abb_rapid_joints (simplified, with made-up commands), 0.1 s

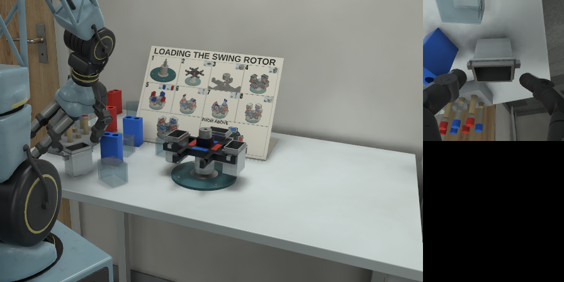R joints -29 -1 4 139 29 33 -165, 383 300 91, 4 34 -94, -100 10 0, 74, tips 0 -50 176, 30 124 157, 0 48 178, -30 125 157. Torso joints 322. Base. Camera -213 -663 514, 70 61 -36, 67 -74 3
MoveAbsJ [-29.2,-1.5,4.1,139.0,29.4,32.9,-164.8], v10, fine, tool0;
g_MoveTo 74.4;
Set_thumb [0.0,-50.0,175.8];
Set_index [30.3,124.3,157.3];
Set_middle [0.0,47.7,178.4];
Set_ring [-30.3,124.7,156.7];
Set_torso [321.8];
Set_base [0.0,0.0,0.0];

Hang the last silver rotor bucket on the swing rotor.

MoveAbsJ [-29.2,-0.7,4.0,139.2,30.1,32.3,-166.3], v40, fine, tool0;
g_MoveTo 74.8;
Set_thumb [0.0,-50.9,175.9];
Set_index [30.3,124.6,157.0];
Set_middle [0.0,48.1,178.4];
Set_ring [-30.3,124.3,157.3];
